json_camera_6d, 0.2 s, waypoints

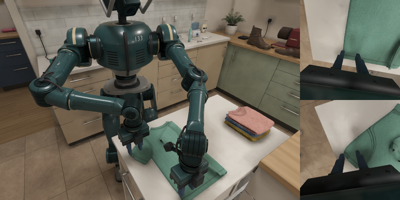R -62 201 681, -1 82 57, 86 -28 42, 35. L 121 293 549, 2 85 52, 86 -28 42, 34. Base. Camera 1402, 0 -82 -57
{"right": {"position": [-0.062, 0.201, 0.681], "rotation": [-0.505, -0.492, 0.709, 0.863, -0.282, 0.419], "gripper": 0.035}, "left": {"position": [0.121, 0.293, 0.549], "rotation": [-0.502, -0.441, 0.744, 0.864, -0.281, 0.417], "gripper": 0.034}, "base": [0.000, 0.000, 0.000]}

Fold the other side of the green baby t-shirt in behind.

{"right": {"position": [-0.059, 0.206, 0.684], "rotation": [-0.504, -0.492, 0.710, 0.863, -0.282, 0.418], "gripper": 0.035}, "left": {"position": [0.119, 0.297, 0.552], "rotation": [-0.502, -0.443, 0.743, 0.865, -0.277, 0.419], "gripper": 0.034}, "base": [0.000, 0.000, 0.000]}
